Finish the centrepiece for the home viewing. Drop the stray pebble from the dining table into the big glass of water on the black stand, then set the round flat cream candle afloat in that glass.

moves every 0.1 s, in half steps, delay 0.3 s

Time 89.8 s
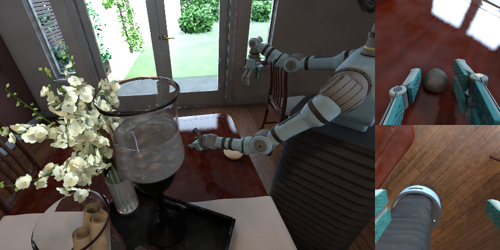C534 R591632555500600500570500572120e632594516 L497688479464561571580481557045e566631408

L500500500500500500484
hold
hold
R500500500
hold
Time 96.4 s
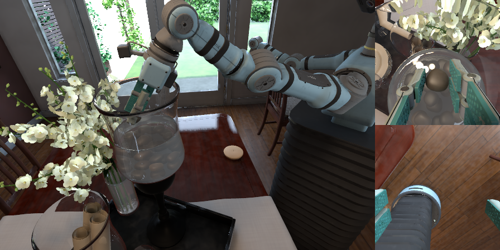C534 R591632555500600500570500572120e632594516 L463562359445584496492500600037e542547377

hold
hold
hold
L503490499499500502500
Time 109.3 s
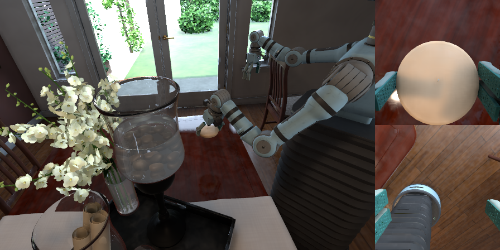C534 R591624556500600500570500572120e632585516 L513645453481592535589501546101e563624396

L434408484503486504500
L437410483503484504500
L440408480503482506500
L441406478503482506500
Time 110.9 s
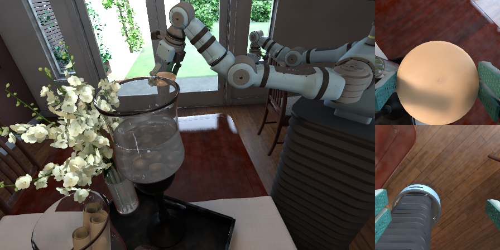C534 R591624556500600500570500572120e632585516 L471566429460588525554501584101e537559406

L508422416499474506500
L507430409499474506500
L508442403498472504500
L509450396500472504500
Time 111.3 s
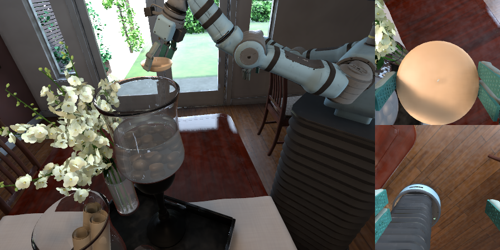C534 R591624556500600500570500572120e632585516 L471548414454587516538503592101e541541403

L509464392500472504500
L506476388500472504500
L504490389501472503500
L503500391502472501500
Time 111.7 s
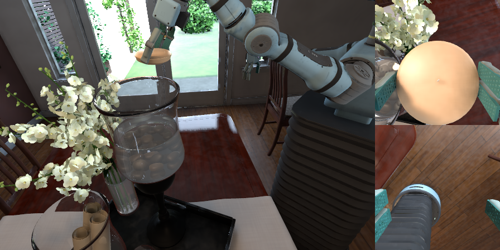C534 R591624556500600500570500572120e632585516 L473537394449586508521503598101e545530394

L500508405500476500500
L500512423499480502500
L501510446497486501500
L501506469497490501500
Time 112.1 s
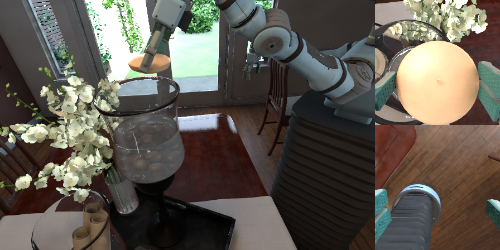C534 R591624556500600500570500572120e632585516 L474536371448585501502500600101e547527383

L500502487
hold
hold
hold
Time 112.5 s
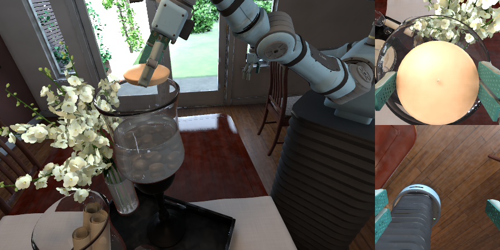C534 R591624555500600500570500572120e632585516 L474538361448585496493500600101e547528378

hold
hold
L502496501
hold
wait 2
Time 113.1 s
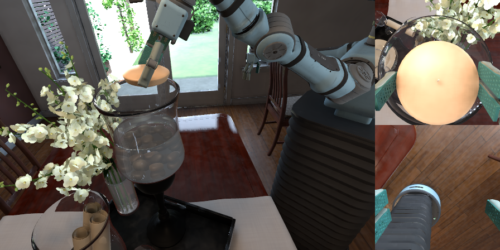C534 R591624556500600500570500572120e632585516 L474538361448585495493501600101e547529378

hold
L500504500
L499508502501500498500
L498516504502500496500
L496524503503500495500
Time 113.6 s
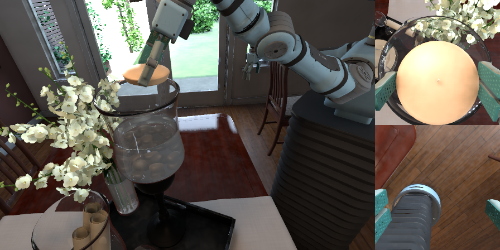C534 R591624556500600500570500572120e632585516 L474538361448585495493501600101e547528378

L493534501503502495500
L489542499504502493500
L485548494505502496500
L482550491505500498500
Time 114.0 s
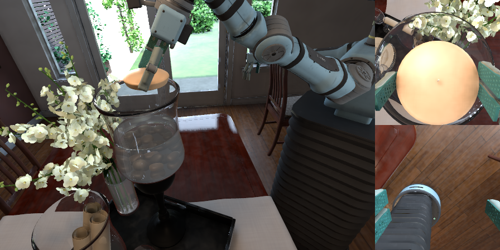C534 R591624556500600500570500572120e632585516 L473541361450586496492500600101e546530378

L480550487504500497500
L479550489
L480550492496500498500
L480550494494500499500
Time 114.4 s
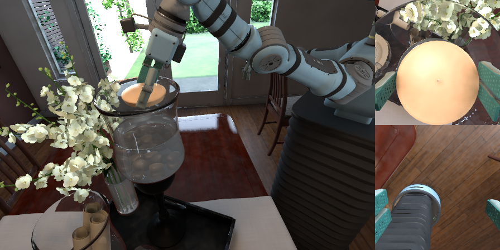C534 R591624556500600500570500572120e632585516 L470551360453588499493497600101e543536376

L486550497495500497500
L489546499496502495500
L493538501
L496528500497502496500
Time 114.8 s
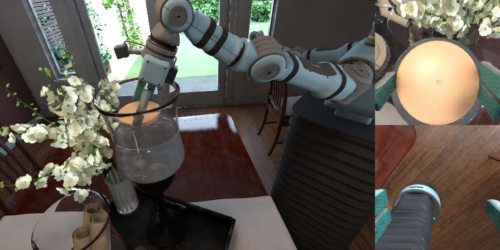C534 R591624555500600500570500572120e632585516 L465562358455589498493499600101e542541375

L501518498
L502510501
L502504501501500498500
hold
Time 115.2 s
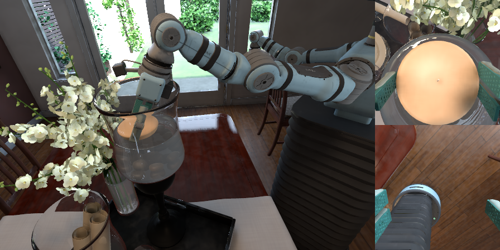C534 R591624556500600500570500572120e632585516 L463571358457590496494502600101e540546375

hold
hold
L500500500500500500514
L500500500500500500508
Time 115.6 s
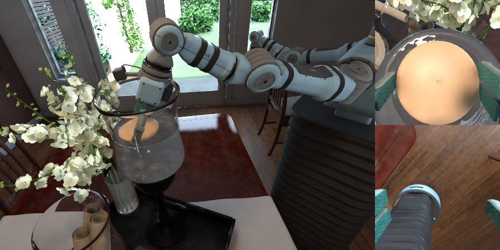C534 R591624556500600500570500572120e632585516 L463573358459591496495501600101e540546375

hold
hold
hold
L502494501499500502500
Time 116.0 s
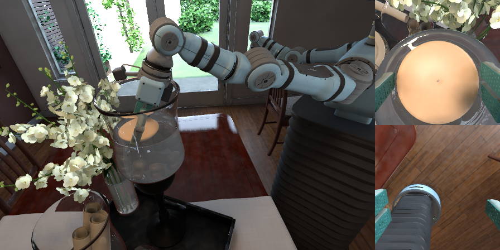C534 R591624556500600500570500572120e632585516 L463573358459591496495502600110e540546375

L503486499
L504472500500500504500
L506458501500498504500
L512444499499498506500
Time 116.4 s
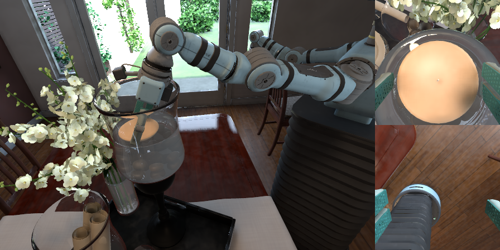C534 R591624556500600500570500572120e632585516 L463572358458591496495502600109e540546375

L518434500501498507500
L520428501500498509500
L521428502498498508500
L524428506499498506500
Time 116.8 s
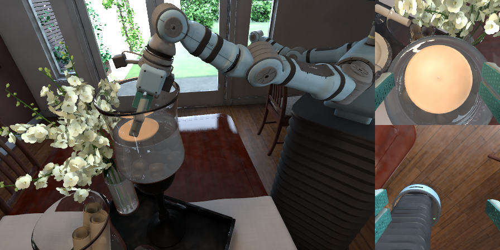C534 R591624556500600500570500572120e632585516 L465564358455589496494502600109e541542375

L525428508501498507500
L525430513501500507500
L524432519498502508500
L516448547493510505500
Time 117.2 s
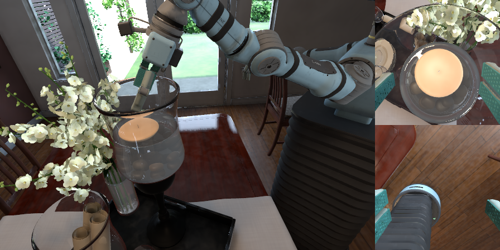C534 R591624556500600500570500572120e632585516 L469549359450586495493501600109e543535377

L507466573489516503500
L498482594486520502500
L495492601486524502500
L493496596486524502500
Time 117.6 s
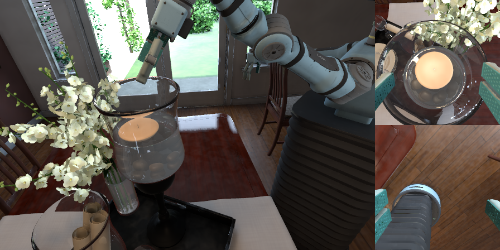C534 R591624555500600500570500572120e632585516 L473536364445584496495502600109e546529381

L496496581487520502500
L500498565490516502500
L500498552493514501500
L500498534497510501500
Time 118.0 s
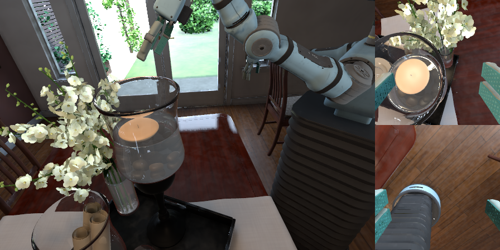C534 R591624556500600500570500572120e632585516 L473533383443582495510513599109e544531392

L501500521499506502500
L500500509
hold
hold
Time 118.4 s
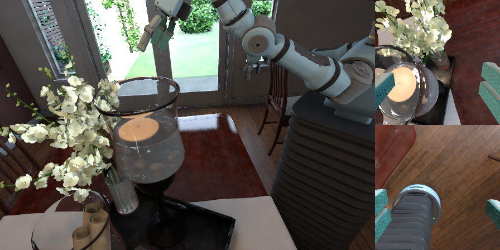C534 R591624556500600500570500572120e632585516 L472532394442581496519519596109e545532398

hold
hold
hold
L500500500
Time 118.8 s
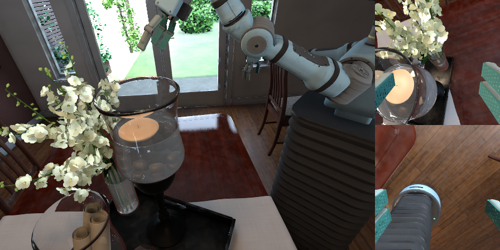C534 R591624556500600500570500572120e632585516 L472532396441581496520519596109e544532399

hold
hold
hold
hold
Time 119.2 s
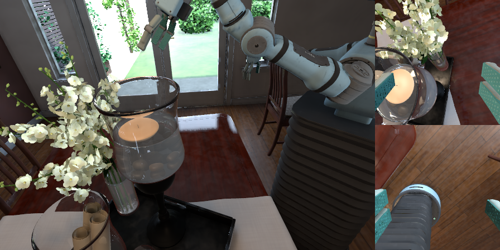C534 R591624556500600500570500572120e632585516 L472532396441581496520519596109e544532399

hold
hold
hold
hold
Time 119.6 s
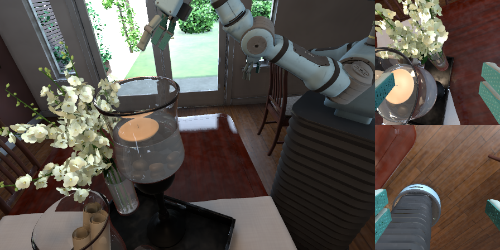C534 R591624556500600500570500572120e632585516 L472532396441581496520519596109e544532399

hold
hold
hold
hold
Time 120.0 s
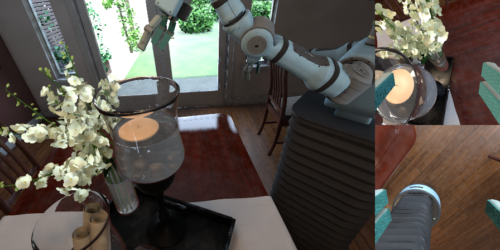C534 R591624556500600500570500572120e632585516 L472532396441581496520519596109e544532399

done
